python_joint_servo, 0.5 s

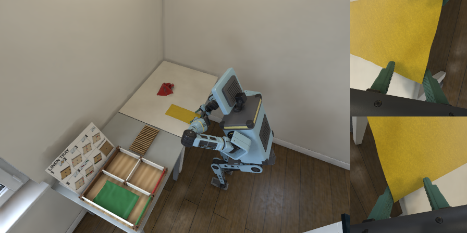R joints 111 34 -85 135 44 -94 5, 462 -82 808, 57 12 -81, 82 0 57, 53. L joints 139 30 -114 135 -133 67 24, 458 52 810, 55 -26 -79, -82 0 -57, 50. Torso joints 284. Base. Camera 174 1105 2191, 26 -59 -77, -89 -45 4
right.servo_j([1.938, 0.593, -1.491, 2.358, 0.772, -1.636, 0.083])
right.gripper.move(0.053)
left.servo_j([2.434, 0.516, -1.988, 2.358, -2.320, 1.161, 0.426])
left.gripper.move(0.050)
torso.move(0.284)
base.move(0.000, 0.000, 0.000)

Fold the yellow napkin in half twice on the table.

right.servo_j([1.959, 0.586, -1.462, 2.384, 0.814, -1.670, 0.098])
right.gripper.move(0.025)
left.servo_j([2.456, 0.518, -1.965, 2.379, -2.286, 1.178, 0.426])
left.gripper.move(0.025)
